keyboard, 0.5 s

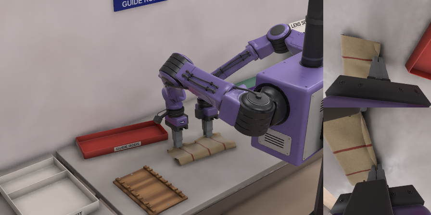R 167 993 1666, 7 99 -12, -48 14 87, 6. L 44 992 1591, 7 99 -11, -48 13 87, 2. Base. Camera 1815, -1 46 89, 100 2 0

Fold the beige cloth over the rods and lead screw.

R> a1 r1 w1 z15 L> a1 r1 w1 z7
